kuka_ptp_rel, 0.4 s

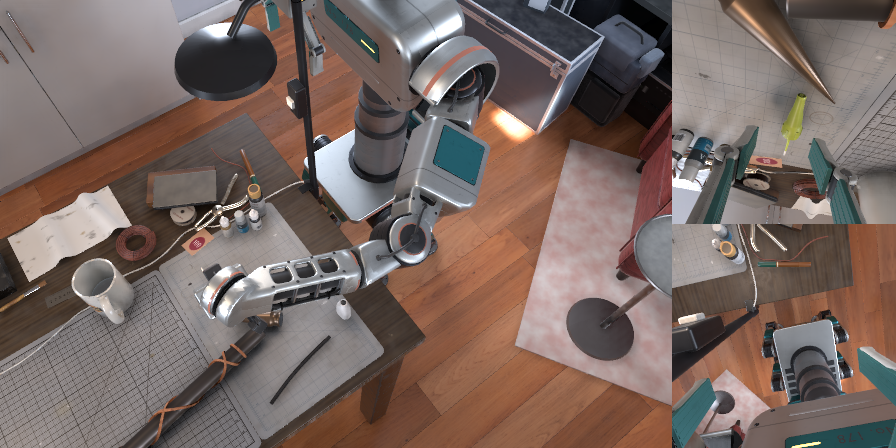R joints 151 1 -91 82 -76 119 -136, 336 67 342, 0 0 -100, 0 -100 0, 144. L joints 84 35 -54 57 -125 121 70, 701 286 64, -1 -53 -84, 100 -1 -1, 58. Torso joints 230. Camera 744 804 1107, -27 -41 -87, -81 58 -2

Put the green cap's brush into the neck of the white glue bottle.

L: PTP_REL {A1 -0.55, A2 -1.23, A3 -0.41, A4 -1.45, A5 -0.34, A6 -1.06, A7 -0.26}
L: GRIP(46.4)
